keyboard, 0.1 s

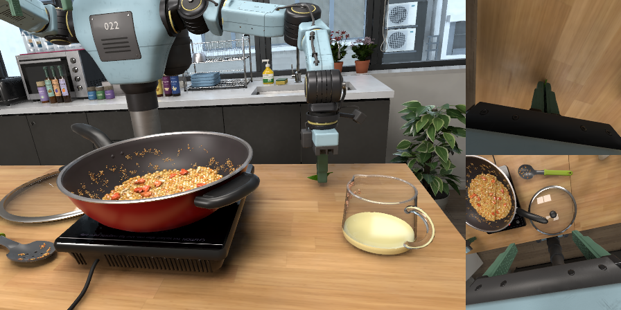R -388 -84 747, 0 100 0, -98 0 19, 110. L 181 327 711, 0 100 0, -8 0 -100, 2. Camera 349, -3 34 94, 100 8 0

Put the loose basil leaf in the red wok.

L> a1 r13 z3
